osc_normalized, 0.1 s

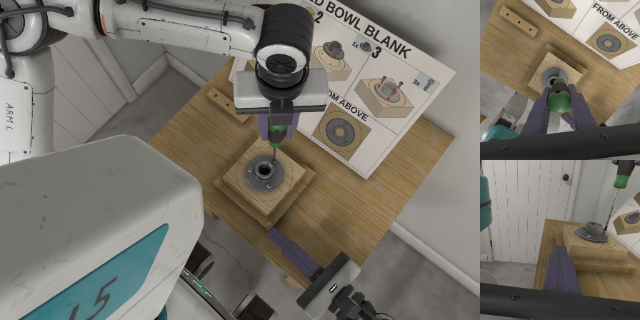R 306 -53 851, 9 98 -17, 100 -9 0, 0. L 426 51 1026, 1 0 -100, 66 -75 1, 31. Base. Camera 196 -101 1641, 23 25 -94, 65 -76 -5

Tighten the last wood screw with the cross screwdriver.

[0.000, 0.000, 0.000, 0.000, 0.000, 0.000, 1.00, -0.002, 0.003, -0.003, -0.001, 0.004, -0.315, 1.00, 0.000, 0.000, 0.000]
